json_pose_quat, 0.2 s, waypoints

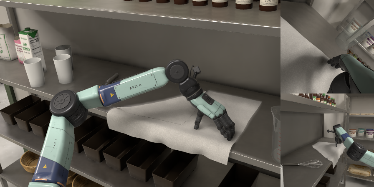R 594 196 14, 2 -2 -100, 78 -63 3, 96, tips 15 -12 123, 21 106 124, 4 107 126, -13 107 122, -28 101 104. Camera 245 -662 640, 12 88 -46, 98 -17 -8
{"arm": {"position": [0.594, 0.196, 0.014], "rotation": [0.012, 0.902, 0.432, 0.005], "gripper": 0.096, "thumb": [0.015, -0.012, 0.123], "index": [0.021, 0.106, 0.124], "middle": [0.004, 0.107, 0.126], "ring": [-0.013, 0.107, 0.122], "little": [-0.028, 0.101, 0.104]}}

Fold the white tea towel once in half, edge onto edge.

{"arm": {"position": [0.593, 0.196, 0.008], "rotation": [0.005, 0.902, 0.432, -0.001], "gripper": 0.087, "thumb": [0.015, -0.007, 0.124], "middle": [0.005, 0.106, 0.126], "ring": [-0.013, 0.107, 0.121], "little": [-0.028, 0.104, 0.103]}}
